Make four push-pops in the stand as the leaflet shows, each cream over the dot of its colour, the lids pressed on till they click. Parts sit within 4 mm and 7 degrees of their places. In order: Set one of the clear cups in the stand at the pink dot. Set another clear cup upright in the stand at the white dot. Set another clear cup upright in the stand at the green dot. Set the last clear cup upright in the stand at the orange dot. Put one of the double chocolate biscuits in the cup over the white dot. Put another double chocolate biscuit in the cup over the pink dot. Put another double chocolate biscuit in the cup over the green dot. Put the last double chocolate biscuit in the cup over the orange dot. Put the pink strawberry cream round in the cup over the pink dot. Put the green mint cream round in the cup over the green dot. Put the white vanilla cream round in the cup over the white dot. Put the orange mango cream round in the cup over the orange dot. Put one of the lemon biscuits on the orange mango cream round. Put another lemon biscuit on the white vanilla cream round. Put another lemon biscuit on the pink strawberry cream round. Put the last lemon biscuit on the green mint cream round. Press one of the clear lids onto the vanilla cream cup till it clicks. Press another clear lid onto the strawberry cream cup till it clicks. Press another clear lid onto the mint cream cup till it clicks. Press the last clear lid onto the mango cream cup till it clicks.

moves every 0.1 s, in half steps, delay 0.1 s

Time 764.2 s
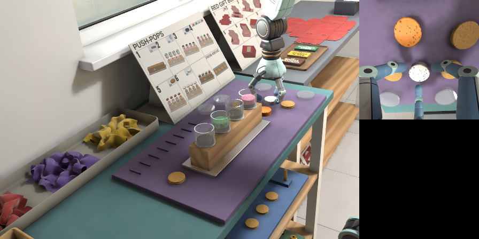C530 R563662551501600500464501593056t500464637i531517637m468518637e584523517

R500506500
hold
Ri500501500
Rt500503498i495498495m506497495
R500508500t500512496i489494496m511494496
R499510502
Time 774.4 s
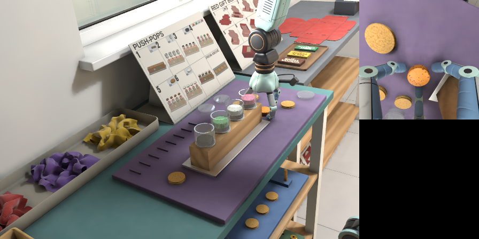C530 R554663533500600501427501432056t500464637i531518637m469518637e578521508

R500510500
Rt500497500i496498498m499501498
Rt500497499i492495496m502499497
Rt500501498i488493494m507496495
Rt500505497i487493493m510495494
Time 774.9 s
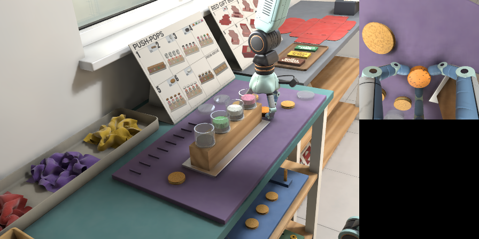C530 R554664533500600501427501432041t500471633i523514633m474515633e577521508

R499498502t500506498i489495495m510495495
R499474502
R499446502t500504499
R499424497
R497412490i490496495
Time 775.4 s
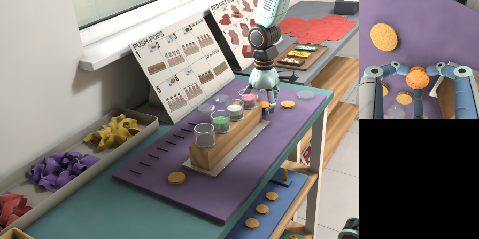C530 R554659533500600501427501432038t500472633i521511632m474513632e580517506

R489406482m510496496
R479408474
R470412464
R463422453
R455440442
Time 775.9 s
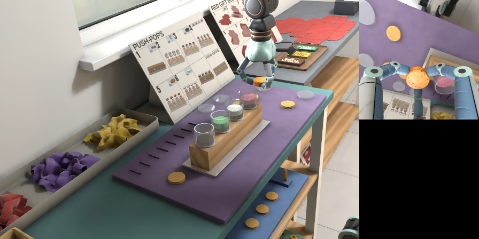C530 R550634527500600501427501432039t500471633i521511632m474513632e591502491

R447454433
R445468428
R443480425
R440490424497500501500
R436496421t500506497m509496497
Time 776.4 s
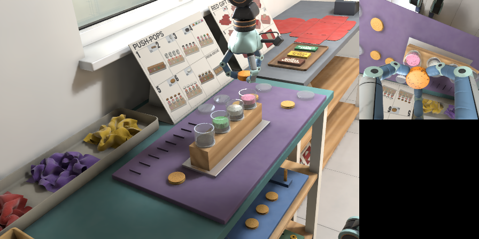C530 R534621507500600502427501432039t500471633i521511632m474513632e590499480

R436502421
R438508423
R436514421
R439518420
R442522423
